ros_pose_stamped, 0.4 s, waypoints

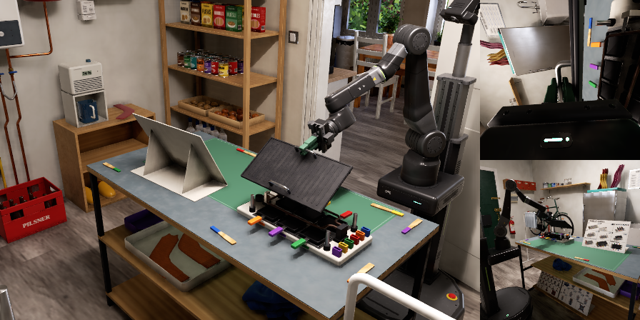R 642 -180 274, 95 -5 -31, -31 1 -95, 10. Base. Camera 1826 693 875, -65 -65 -40, -71 70 1
pose: {position: {x: 0.6421, y: -0.1801, z: 0.2737}, orientation: {x: -0.560, y: 0.585, z: -0.428, w: 0.401}}
gripper: {position: 0.0096}
base: {forward: 0.0000, left: 0.0000, turn_left: 0.000}

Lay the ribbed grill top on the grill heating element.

pose: {position: {x: 0.6575, y: -0.1301, z: 0.2389}, orientation: {x: -0.558, y: 0.580, z: -0.429, w: 0.410}}
gripper: {position: 0.0005}
base: {forward: 0.0000, left: -0.0001, turn_left: 0.000}
